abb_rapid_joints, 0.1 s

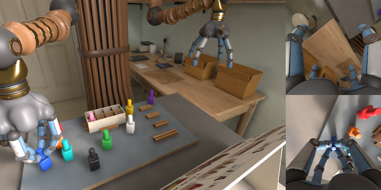R joints 25 20 10 69 -4 -89 -97, 601 -559 88, 0 0 -100, 45 89 0, 20, tips 0 -20 179, 19 0 179, 0 19 179, -20 0 179. L joints -23 10 24 102 -4 -111 88, 599 221 218, 0 -1 -100, 0 -100 1, 195, tips 0 110 179, 110 0 179, 0 -110 179, -110 0 179. Torso joints 686. Camera 1020 -528 445, -68 54 -49, 61 79 2
T_ROB_R: MoveAbsJ [24.6,20.5,10.2,69.2,-3.6,-89.1,-97.3], vmax, fine, tool0;
T_ROB_R: g_MoveTo 19.7;
T_ROB_R: Set_thumb [0.0,-20.0,178.8];
T_ROB_R: Set_index [18.9,-0.1,179.0];
T_ROB_R: Set_middle [0.0,19.2,179.2];
T_ROB_R: Set_ring [-20.0,0.0,179.0];
T_ROB_L: MoveAbsJ [-23.3,10.2,24.4,102.1,-4.1,-111.0,87.7], vmax, fine, tool0;
T_ROB_L: g_MoveTo 195.4;
T_ROB_L: Set_thumb [0.0,109.8,178.8];
T_ROB_L: Set_index [109.8,0.0,178.8];
T_ROB_L: Set_middle [0.0,-109.8,178.8];
T_ROB_L: Set_ring [-109.8,0.0,178.8];
Set_torso [686.2];

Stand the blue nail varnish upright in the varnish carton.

T_ROB_R: g_MoveTo 9.9;
T_ROB_R: Set_thumb [0.0,-15.0,178.8];
T_ROB_R: Set_index [14.3,-0.1,178.5];
T_ROB_R: Set_middle [0.0,13.2,179.2];
T_ROB_R: Set_ring [-15.3,0.0,178.2];
